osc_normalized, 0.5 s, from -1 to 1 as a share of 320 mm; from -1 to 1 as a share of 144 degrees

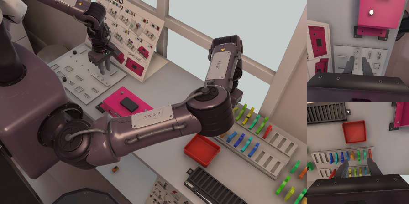R 570 -309 184, 0 0 -100, -1 100 0, 55. L 463 205 113, 0 0 -100, -100 -1 0, 23. Base. Camera -73 -594 1038, 46 44 -77, 69 -73 0

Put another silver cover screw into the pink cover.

[0.000, 0.003, 0.001, 0.000, 0.000, 0.000, 0.01, 0.004, 0.193, -0.179, 0.000, 0.000, 0.000, 0.59, 0.000, 0.000, 0.000]
